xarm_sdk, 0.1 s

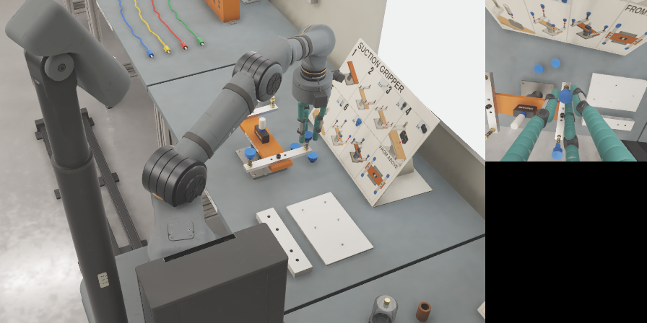R 441 -494 155, 1 -1 -100, -64 -77 0, 29. Base. Camera -695 229 1273, 67 -31 -67, -42 -91 0
arm.set_servo_cartesian([441.2, -494.3, 155.2, -180.0, -0.5, -40.0])
arm.set_gripper_position(190)
base.move(0.0, 0.0, 0.0)

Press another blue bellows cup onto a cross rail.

arm.set_servo_cartesian([442.1, -494.7, 154.2, -180.1, 0.0, -40.0])
arm.set_gripper_position(129)
